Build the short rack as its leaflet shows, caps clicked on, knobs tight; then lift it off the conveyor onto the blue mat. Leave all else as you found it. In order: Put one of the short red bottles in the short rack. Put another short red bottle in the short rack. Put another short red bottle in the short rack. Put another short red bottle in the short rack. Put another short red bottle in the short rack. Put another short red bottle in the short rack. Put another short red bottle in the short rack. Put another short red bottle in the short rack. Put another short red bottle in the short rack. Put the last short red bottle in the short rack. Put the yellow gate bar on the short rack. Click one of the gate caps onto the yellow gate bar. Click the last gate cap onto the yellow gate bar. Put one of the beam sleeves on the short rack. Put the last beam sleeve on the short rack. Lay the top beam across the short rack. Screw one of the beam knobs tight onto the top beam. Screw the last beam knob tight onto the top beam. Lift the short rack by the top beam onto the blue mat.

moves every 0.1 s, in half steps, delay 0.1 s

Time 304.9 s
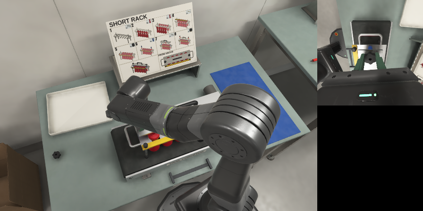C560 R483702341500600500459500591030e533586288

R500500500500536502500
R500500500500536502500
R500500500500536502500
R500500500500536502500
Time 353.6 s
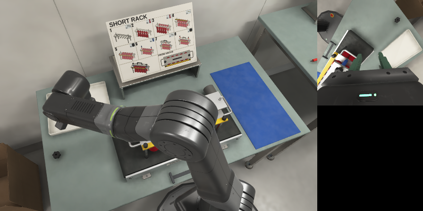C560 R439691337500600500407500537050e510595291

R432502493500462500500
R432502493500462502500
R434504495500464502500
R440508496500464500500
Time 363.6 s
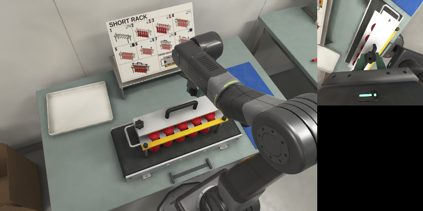C560 R536680365499600499584500446031e553583283

R593496518502468500500
R583500517500470500500
R561502513500472498500
R537502508500476498500
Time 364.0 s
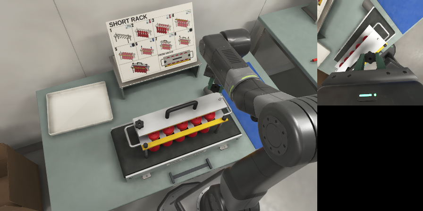C560 R555679369499600500595501467031e555583284

R527508507500484498500
R529516509500492498500
R529524509500496500500
R523532509500496500500
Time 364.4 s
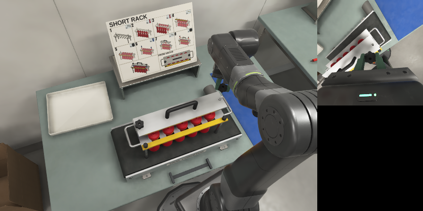C560 R562682371500600500597500478031e556583287

R515538506
R510540503502496500500
R506540499502496500500
R502536498
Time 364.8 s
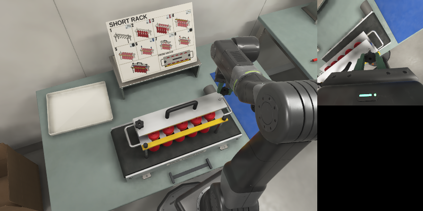C560 R565691372499600500598501481031e556584293

R500528498500498498500
R500520500
R498510500500498500500
hold
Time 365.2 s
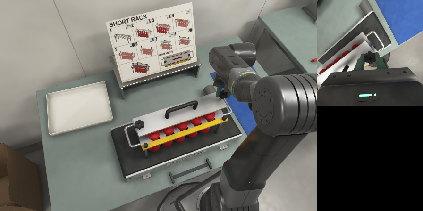C560 R565697372500600500598500482031e556585297

R500498498
hold
hold
R496502500
R494504499
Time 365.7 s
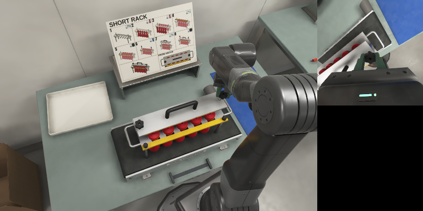C560 R565697372500600500598500482030e556585297

hold
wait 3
R498500500
hold
hold
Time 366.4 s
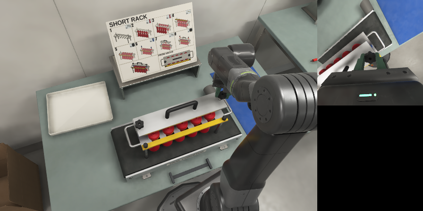C560 R565697372500600500598500482030e556585297

R498500498
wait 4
R500500498
R500502498
R500504498
R500504500
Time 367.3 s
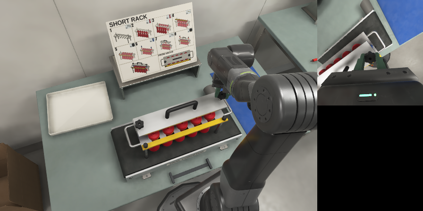C560 R565698372500600500598500482030e556585298

R500504500
R500504498
R500504498
R500504498
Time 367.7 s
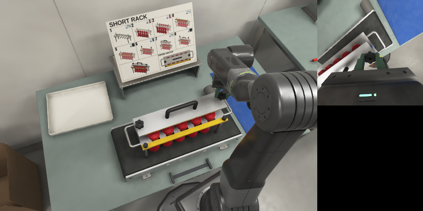C560 R565699372500600500598500482030e556585298

R500504498
R500504498
hold
R500504500
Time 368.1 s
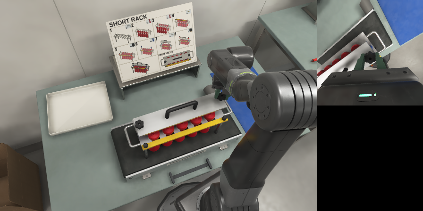C560 R565700372500600500598500482030e555585299

hold
R500502498
R500500500
hold
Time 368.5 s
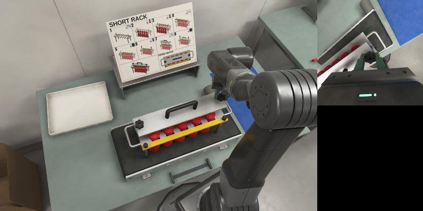C560 R565701372500600500598500482030e555586300

hold
R500500498500508500500
R500500498500518500500
R500500498500528500500
R500500498500536500500
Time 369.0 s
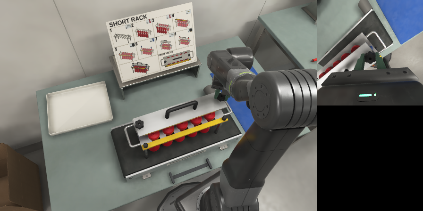C560 R565701372500600500597500476030e555586300

R500500498500538500500
R502500496500538500500
R502500496500538500500
R502500496500538500500
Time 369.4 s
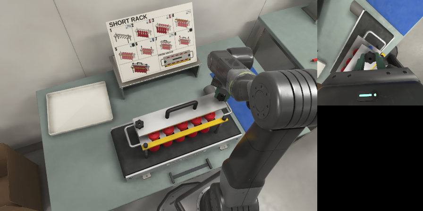C560 R565701372500600500587500450030e555586300

R500500496500538500500
R500500496500538500500
R500500496500538500500
R500500496500538500500
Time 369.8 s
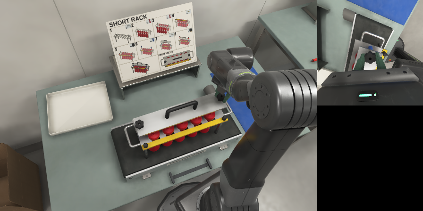C560 R565701372500600500569500427030e555586300

R502500496500538500500
R502500496500538500500
R502500496500540500500
R502500496500540500500
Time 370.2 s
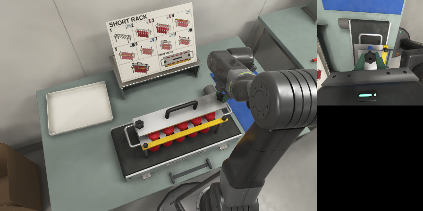C560 R565701372500600500545500411030e556586299

R502500496500538500500
R502500496500538500500
R502500496500538500500
R502500496500538500500
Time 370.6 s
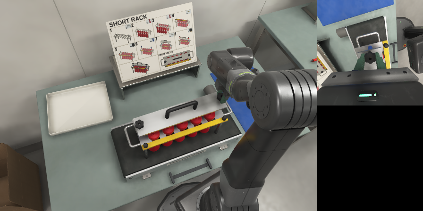C560 R565701372500600500517500401030e556586299

R502502496500538500500
R502502496500538500500
R502500496500538500500
R503500494500538500500
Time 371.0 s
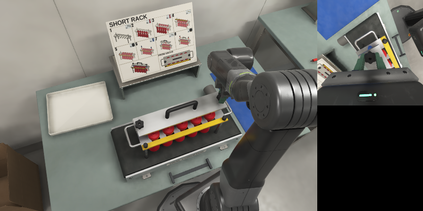C560 R565701372500600500488500401030e556586299

R501500494500538500500
R501500494500538500500
R501502494500538502500
R501502494500538502500
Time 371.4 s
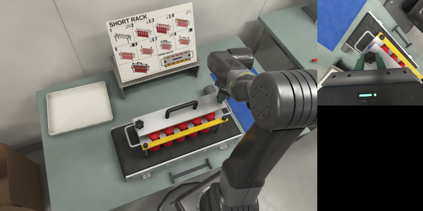C560 R565701372500600500460500409030e556585299

R501502494500538500500
R501502494500540500500
R500502496500540500500
R500502496500538500500
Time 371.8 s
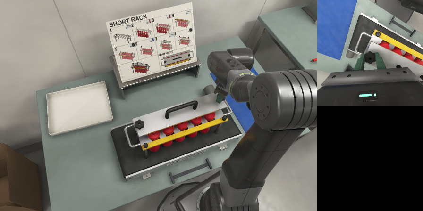C560 R565701372500600501435500424030e556585299

R500502496500538500500
R500500496500538500500
R500500496500538502500
R500500496500538502500
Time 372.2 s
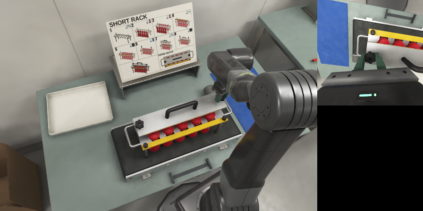C560 R565701372500600501416500446030e555585299

R500500496500538500500
R500500496500538500500
R500500496500538502500
R500500496500538502500
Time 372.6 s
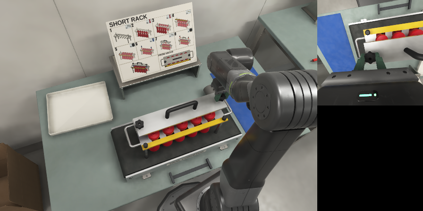C560 R565701372500600501404500473030e555585299

R498500496500538500500
R498500496500540502500
R498500496500540502500
R498500498500538500500
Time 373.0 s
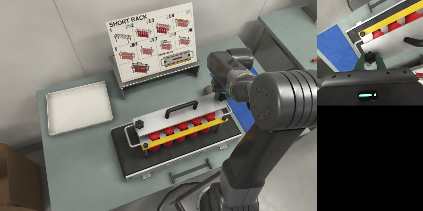C560 R565701372500600501400500502030e555585299

R498500496500538502500
R496500496500538502500
R498500496500538500500
R498502496500538502500
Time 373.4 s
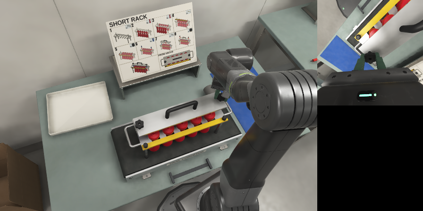C560 R565701372500600501405500531030e555585299

R498502496500538502500
R496500496500538502500
R496500496500538502500
R496500496500538502500
